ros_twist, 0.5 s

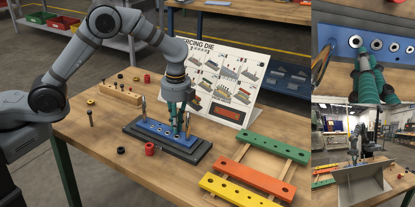R 415 -423 56, 1 -1 -100, -78 63 -1, 12. Base. Camera -305 -853 686, 69 50 -53, 57 -82 -3

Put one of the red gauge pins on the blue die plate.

twist: {linear: {x: -0.002, y: -0.001, z: 0.000}, angular: {x: 0.00, y: 0.00, z: 0.00}}
gripper: {position: 0.027}
cmd_vel: {linear: {x: 0.000, y: 0.000}, angular: {z: 0.000}}
